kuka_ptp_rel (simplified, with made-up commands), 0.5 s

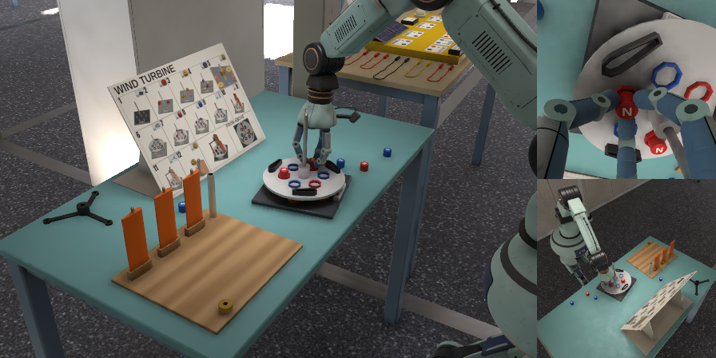R joints 17 36 89 13 49 -115, 508 -126 69, 0 13 -99, 0 99 13, 17, tips 0 -16 147, 14 8 146, -15 9 146. Torso joints 230. Base. Camera -2 970 713, 44 -75 -50, -86 -50 0

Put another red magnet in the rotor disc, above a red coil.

PTP_REL {A1 0.01, A2 0.40, A3 0.01, A4 0.08, A5 -0.40, A6 -0.13}
GRIP(2.7)
SET_index({index_x 1.4, index_y 0.0, index_z 0.5})
SET_middle({middle_x -1.3, middle_y 0.7, middle_z 0.5})
